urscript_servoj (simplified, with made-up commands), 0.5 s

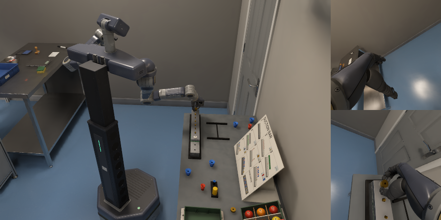R joints -34 37 89 102 -6 -81 -60, 461 -342 933, 0 1 -100, 100 -4 0, 23, tips 15 28 124, 24 66 125, 6 67 125, -10 41 66, -21 39 60. L joints 85 76 -60 109 56 -98 43, 426 450 1184, 0 -1 -100, -82 -57 0, 96, tips 15 12 123, 21 -106 124, 4 -106 125, -13 -107 122, -28 -104 102. Torso joints 690. Base. Camera -975 -1103 2023, 67 48 -56, 57 -82 -2
right: servoj([-0.5994, 0.6531, 1.5520, 1.7824, -0.1014, -1.4213, -1.0385])
right: rq_move(193)
right: set_thumb([0.015, 0.028, 0.124])
right: set_index([0.024, 0.066, 0.125])
right: set_middle([0.006, 0.067, 0.125])
right: set_ring([-0.010, 0.041, 0.066])
right: set_little([-0.021, 0.039, 0.060])
left: servoj([1.4758, 1.3293, -1.0416, 1.8987, 0.9803, -1.7028, 0.7582])
left: rq_move(0)
left: set_thumb([0.015, 0.012, 0.123])
left: set_index([0.021, -0.106, 0.124])
left: set_middle([0.004, -0.106, 0.125])
left: set_ring([-0.013, -0.107, 0.122])
left: set_little([-0.028, -0.104, 0.102])
set_torso([0.690])
set_base([0.000, 0.000, 0.0000])

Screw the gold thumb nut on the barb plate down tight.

right: servoj([-0.7865, 0.7567, 1.6903, 1.8297, -0.3420, -1.1700, -0.7093])
right: rq_move(246)
right: set_thumb([0.016, 0.040, 0.121])
right: set_index([0.023, 0.056, 0.124])
right: set_middle([0.006, 0.059, 0.124])
right: set_ring([-0.010, 0.041, 0.061])
right: set_little([-0.020, 0.039, 0.056])
left: servoj([1.4764, 1.3290, -1.0417, 1.8978, 0.9804, -1.7020, 0.7571])
set_base([0.000, 0.000, 0.0001])
